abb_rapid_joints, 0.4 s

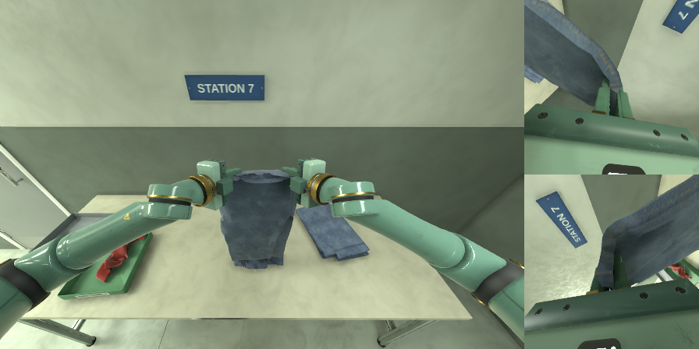R joints 47 39 -54 126 35 -67 -15, 502 -68 1451, 82 48 -30, -34 -1 -94, 9. L joints 47 39 -55 128 34 -69 -12, 497 73 1450, 83 -46 -31, 35 0 94, 8. Torso joints 699. Base. Head 0 37. Camera 99 0 1751, 80 0 -60, 0 -100 0
T_ROB_R: MoveAbsJ [46.9,38.5,-54.2,126.3,34.6,-67.4,-14.7], vmax, fine, tool0;
T_ROB_R: g_MoveTo 8.5;
T_ROB_L: MoveAbsJ [47.0,39.4,-55.0,127.5,33.8,-68.8,-12.0], vmax, fine, tool0;
T_ROB_L: g_MoveTo 7.7;
Set_torso [698.6];
Set_base [0.0,0.0,0.0];
Set_head [0.1,37.2];

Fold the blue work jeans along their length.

T_ROB_R: MoveAbsJ [42.2,39.4,-54.8,129.8,29.6,-68.1,-12.7], vmax, fine, tool0;
T_ROB_R: g_MoveTo 4.9;
T_ROB_L: MoveAbsJ [42.0,40.6,-55.7,131.0,28.4,-69.1,-10.2], vmax, fine, tool0;
T_ROB_L: g_MoveTo 6.7;
Set_base [0.1,0.0,0.0];
Set_head [0.0,37.3];
